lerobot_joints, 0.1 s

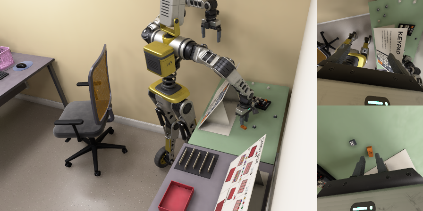R joints 60 121 -116 117 -100 37 -90, 95 -514 51, 0 1 -100, -100 6 0, 30. L joints 125 -9 -82 86 125 -94 99, 260 -131 422, 0 0 -100, 0 -100 0, 110. Torso joints 477. Base. Camera -1010 -1199 1197, 47 64 -61, 74 -66 -12
{"right_j1.pos": 59.6, "right_j2.pos": 120.9, "right_j3.pos": -115.9, "right_j4.pos": 116.5, "right_j5.pos": -100.1, "right_j6.pos": 36.6, "right_j7.pos": -89.8, "right_grip.pos": 27, "left_j1.pos": 125.2, "left_j2.pos": -9.1, "left_j3.pos": -82.1, "left_j4.pos": 85.7, "left_j5.pos": 124.6, "left_j6.pos": -93.7, "left_j7.pos": 98.6, "left_grip.pos": 100, "t1.pos": 477.3, "forward.pos": 0.0, "left.pos": 0.0, "turn_left.pos": 0.0}

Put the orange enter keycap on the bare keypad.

{"right_j1.pos": 59.9, "right_j2.pos": 119.2, "right_j3.pos": -117.5, "right_j4.pos": 115.1, "right_j5.pos": -100.7, "right_j6.pos": 35.1, "right_j7.pos": -88.7, "right_grip.pos": 27, "left_j1.pos": 125.2, "left_j2.pos": -9.2, "left_j3.pos": -82.1, "left_j4.pos": 85.6, "left_j5.pos": 124.6, "left_j6.pos": -93.7, "left_j7.pos": 98.5, "left_grip.pos": 100, "t1.pos": 477.2, "forward.pos": 0.1, "left.pos": 0.0, "turn_left.pos": 0.0}
